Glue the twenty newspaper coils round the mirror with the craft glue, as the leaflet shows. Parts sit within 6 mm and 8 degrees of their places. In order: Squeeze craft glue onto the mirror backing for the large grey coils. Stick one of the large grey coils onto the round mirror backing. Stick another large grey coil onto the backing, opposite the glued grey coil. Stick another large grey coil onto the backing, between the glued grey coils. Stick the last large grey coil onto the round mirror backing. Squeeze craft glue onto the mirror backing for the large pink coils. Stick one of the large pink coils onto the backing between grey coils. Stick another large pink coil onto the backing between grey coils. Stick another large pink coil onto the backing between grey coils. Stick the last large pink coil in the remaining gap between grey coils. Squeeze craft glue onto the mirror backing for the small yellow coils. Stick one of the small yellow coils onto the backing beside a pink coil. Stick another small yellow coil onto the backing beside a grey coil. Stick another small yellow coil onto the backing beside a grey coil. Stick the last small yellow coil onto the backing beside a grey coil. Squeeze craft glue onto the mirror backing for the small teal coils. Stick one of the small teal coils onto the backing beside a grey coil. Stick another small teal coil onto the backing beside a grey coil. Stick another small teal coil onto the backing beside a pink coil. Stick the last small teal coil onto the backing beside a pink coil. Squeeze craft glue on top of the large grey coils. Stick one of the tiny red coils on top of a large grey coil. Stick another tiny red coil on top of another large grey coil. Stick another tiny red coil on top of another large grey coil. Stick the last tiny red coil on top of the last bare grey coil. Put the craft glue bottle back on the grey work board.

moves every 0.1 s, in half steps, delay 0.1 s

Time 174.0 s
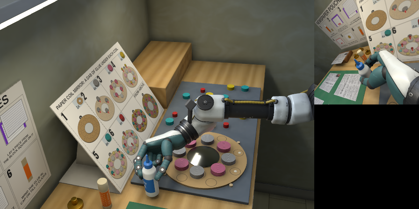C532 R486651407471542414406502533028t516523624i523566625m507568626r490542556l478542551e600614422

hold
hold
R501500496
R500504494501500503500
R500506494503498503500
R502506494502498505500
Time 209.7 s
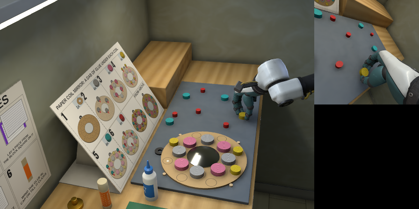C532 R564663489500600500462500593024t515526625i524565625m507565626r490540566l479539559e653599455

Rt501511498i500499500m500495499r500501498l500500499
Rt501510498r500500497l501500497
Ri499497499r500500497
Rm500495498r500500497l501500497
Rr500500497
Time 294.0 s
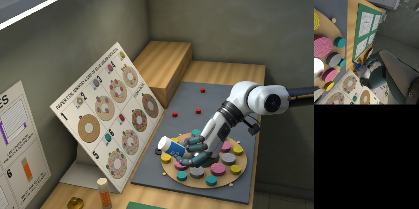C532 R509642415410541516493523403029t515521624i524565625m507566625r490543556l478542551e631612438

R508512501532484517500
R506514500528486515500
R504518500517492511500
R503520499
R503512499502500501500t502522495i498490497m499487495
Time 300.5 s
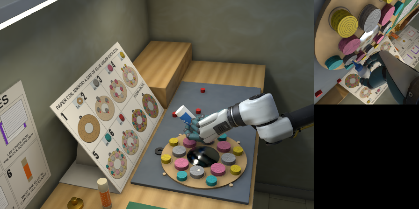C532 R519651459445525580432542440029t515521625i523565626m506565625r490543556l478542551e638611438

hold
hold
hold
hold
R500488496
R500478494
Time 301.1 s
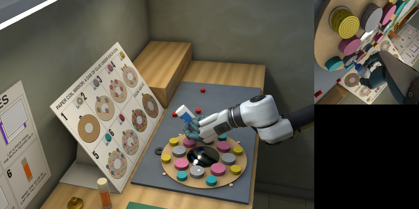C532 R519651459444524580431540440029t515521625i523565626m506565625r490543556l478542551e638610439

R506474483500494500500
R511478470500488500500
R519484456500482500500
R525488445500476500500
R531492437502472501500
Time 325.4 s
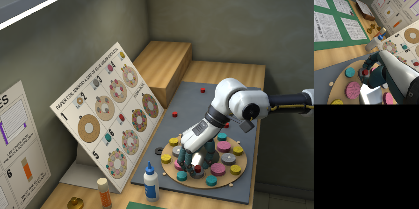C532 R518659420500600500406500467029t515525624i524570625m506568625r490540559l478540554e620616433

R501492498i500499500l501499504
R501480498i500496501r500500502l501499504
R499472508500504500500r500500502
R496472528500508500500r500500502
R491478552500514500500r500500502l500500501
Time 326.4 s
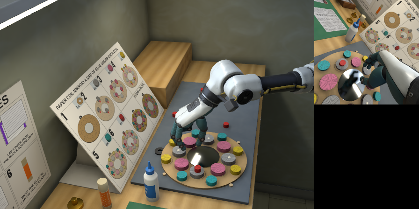C532 R515653442500600500400500490032t515524624i524570626m506570625r490540566l479539559e619607450

R482496604500540500500
R480498602500540500500
R480500602500540500500
R482502602502540501500
R484504605503540499500
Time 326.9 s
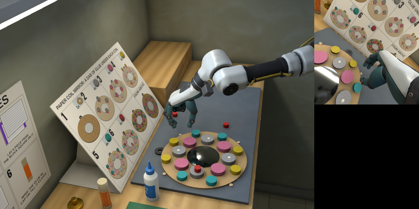C532 R510653468500600499403500524032t515523624i524570626m506571625r490540566l479539559e615598461

R482506604502540501500
R480510597502538501500
R482516585502534501500
R488522566503524499500
R494528545
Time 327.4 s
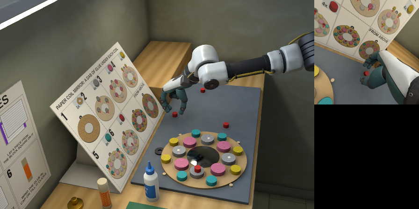C532 R505657493500600499416500554032t515523624i524570626m506571625r490540566l479539559e604597460

R499530525502504501500
R501526509
R503520499
hold
hold
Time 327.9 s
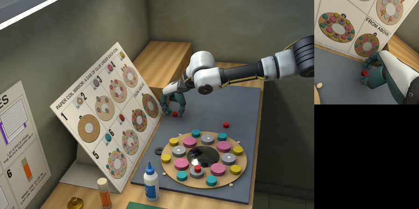C532 R505663496500600500417500555032t515523624i524570626m506571625r490540566l479539559e601599457

R501496498
Rt500506500i500494500m500495500
hold
Ri500494500m500495500
Rt500504500i500494500m500495500
Rt500504500i500494500m500495500
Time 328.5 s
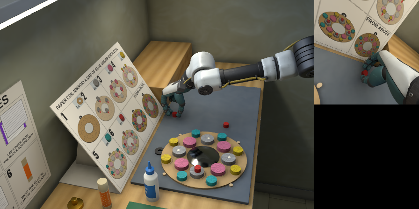C532 R505663496500600500417500555021t515529624i524564626m506565625r490540566l479539559e601599457

Rt500504500i500494500m500495500
Rt500504500i500494500m500495500
Rt500499500i500494500m500500499
Rt500499500i500493500m500501500
Rt500505499i499498499m500497499
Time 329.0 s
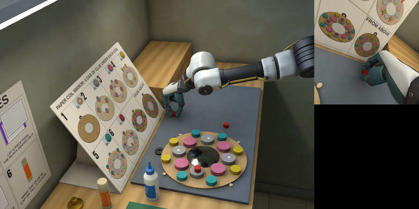C532 R505663496500600500417500555012t515531625i524554626m506562625r490540566l479539559e601599457

Rt501510498i499497498m500494499r500500498l500500498
Rr500500497l501500497
Rt500508498i499498499
Rm499494498r500500497l501501497
Rt500508498r500500497
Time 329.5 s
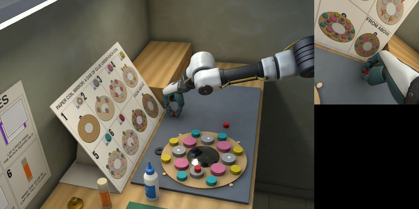C532 R505663496500600500417500555008t516534625i523553625m507561626r490540563l479539557e601599457

Rt500506498i500498499m500495498r500500498l500500499
Rt500502500i500499500m501499500r500500501l500499501
Rt500499500i500501500m501501500r500500502
Rt500497500i500504500m500504500
Rt500495500i500506500m500505500
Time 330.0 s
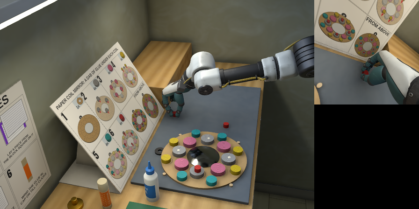C532 R505663496500600500417500555011t516532625i523554625m507562626r490540563l479539556e601599457

Rt500489499i500516500m500510499r500500502l500500502
Rt500493499m500506499
Ri500509500r500500502
Rr500500502l500500501
Rt500501500m500499500l500500501
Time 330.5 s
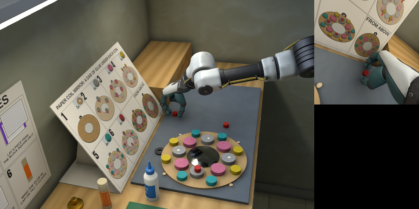C532 R505663496500600500417500555031t516523624i523569625m507570625r490540565l479539558e601599457

Rl500500501
R503498499
R504498501
R505500504
R502498505
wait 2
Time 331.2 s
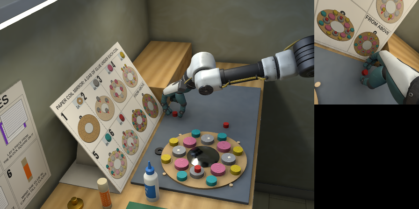C532 R506664498500600500417500555030t516524624i523569625m507569625r490540566l479539559e601599457

hold
Rt499503500i500496500m500495500
hold
Rt500503500i500496500m500495500
Rt500503500i500496500m500495500
Ri500496500m500495500
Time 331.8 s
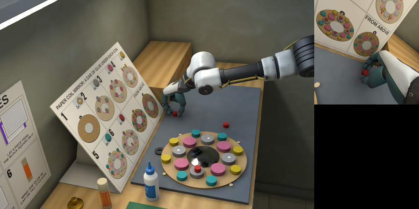C532 R506664498500600500417500555021t515528624i523564625m507563625r490540566l479539559e601599457

Rt500503500i500496500m500495500
Rt500503500i500496500m500495500
Rt500503500i500496500m500495500
Rt500498500i500496500m499500500
Ri500496500
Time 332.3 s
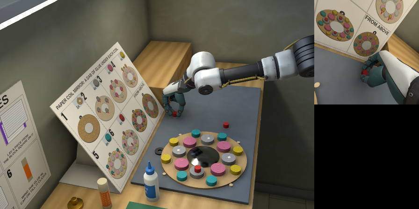C532 R506663498500600500417500555014t515529624i523558625m507558626r490540566l479539559e601599457

Rt500499500i500495500m500501499
Ri500495500
Ri500495500
Rt500505499i500499499m500498499
Rt500508499i499498499m500496499r500500497l500501498
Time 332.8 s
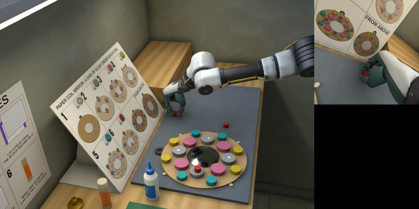C532 R506664498500600500417500555012t515529624i524552625m507559625r490540566l479539559e601599457

Rt500507499i500500499l501500497
Ri500499499r500500497l501500497
Rt500506498i500498499m499495498r500500497l500500498
R503496497t500507498r500500497l500500498
Rm499494498r500500497l500500498
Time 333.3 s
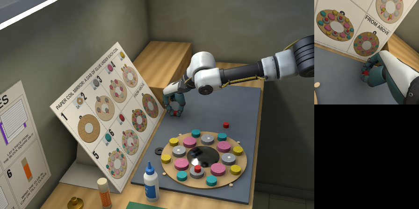C532 R506664497500600500417500555009t515531624i524552624m506559625r490540561l479539555e601599457

Ri499498500r500500497l501501498
Rt500507498l501501498
Rt500508498i499498499m500493497r500501498l500501498
R501494498i499497499
R500484500t500509498r499501498
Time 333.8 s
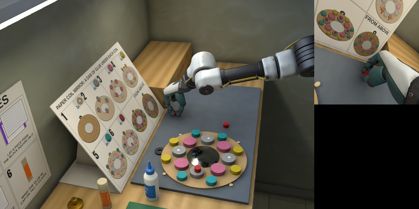C532 R506663497500600500417500555008t515531624i523551625m506558625r491541558l479540552e602599457

R501472498r499501499l500501499
R506462489i500498499m500493497
R514460475r500501499l500501499
R525462456500498500500r500501499
R534468440t500510497r500501499
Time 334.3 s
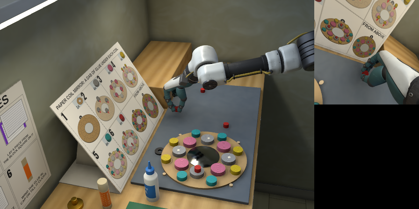C532 R508656494500600500417499555008t515531624i523551624m506558625r490542556l478542551e608596462

R542476424498496499500t500511497m499492497r500501499
R547482411498496499500
R551486406
R552492404500496500500t499510497
R552494404
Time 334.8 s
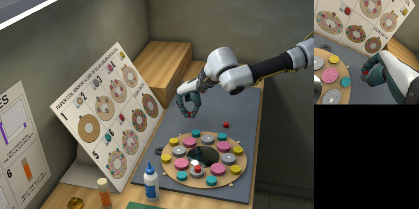C532 R519652473499600500415499553008t515532624i523551624m506558626r490543556l478542551e621594465

R550496401499496497500
R549498401499496497500
R547500400498494499500
R547504400m500491495
R545504406500496500500
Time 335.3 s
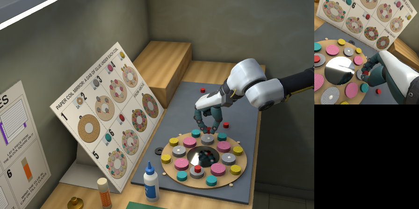C532 R531652450499600500413500550008t515532624i523551624m506558626r490543556l478542551e633605451

R541506415501496498500
R537508426
R529512440
R520514452
R511516472
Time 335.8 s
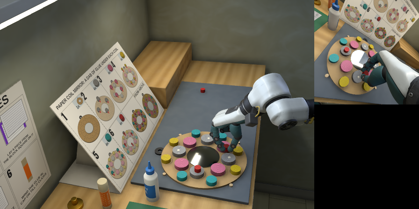C532 R540655433500600500412500548008t515532624i523550624m506558625r490543556l478542551e641614427

R502518488
R499512497
hold
hold
R499498497
hold
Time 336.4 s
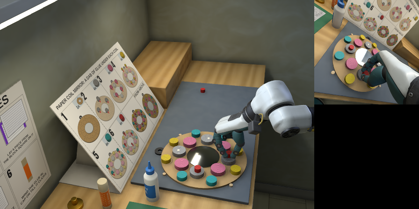C532 R540657432500600500412500548008t515532624i523550624m506558625r490543556l478542551e642615424

hold
hold
R496500499
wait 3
R501498496t498510497i500499500
R504500495
R503502497
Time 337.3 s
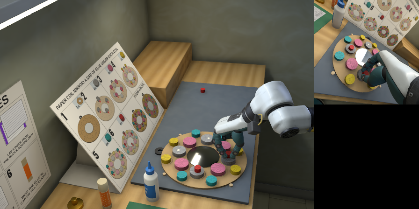C532 R540658432500600500412500548008t515532624i523550625m506558625r490543556l478542551e642615423

R503504499
R500504500
hold
hold
hold
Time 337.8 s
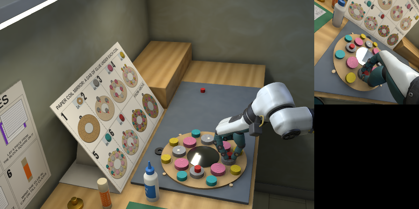C532 R541659432500600500412500548008t515531624i523550625m506558625r490543556l478542551e643615423

hold
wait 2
R499500497
hold
hold
Rt499505499m500495498
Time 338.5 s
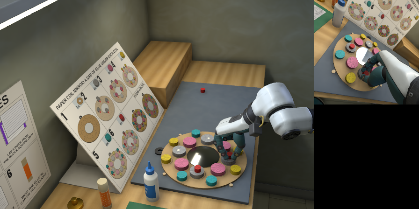C532 R541659432500600500412500548008t515531624i523550625m506558625r490543556l478542551e643615423

Rt501500500m500500501
Rt500498500i500502500m500502500
Rt500496500i500505500m500504500
Rt500493500i501516501m500508500r500499502l500499501
Ri500517501m500509500r500498506l501497503
Rt500499500i501512500m500508500r500499504l501498505
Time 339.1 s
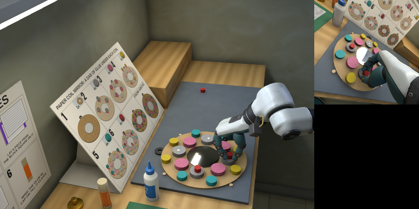C532 R541659432500600500412500548021t515525624i524559625m506564625r490542557l478541551e643615423

Rt500502500i500507500m500505500r500499503
R498492499t500503500i500501500m500501500r500499505l500500502
R498478499m500499500l500500503
R501470509500502500500i500498500m500498500r500500504
R505472526500510500500l500500503
